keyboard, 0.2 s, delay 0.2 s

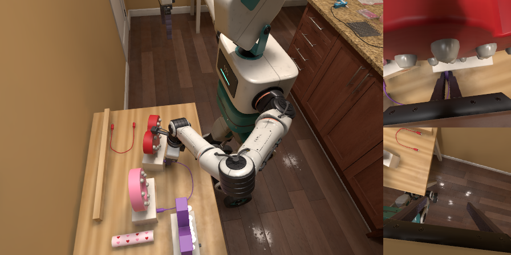R -115 576 1016, 0 100 0, -25 0 97, 128. L -94 878 465, -22 98 1, 8 1 100, 12. Base. Camera 927, 1 80 59, 100 -1 0

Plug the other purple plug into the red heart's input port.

L> d1 z23
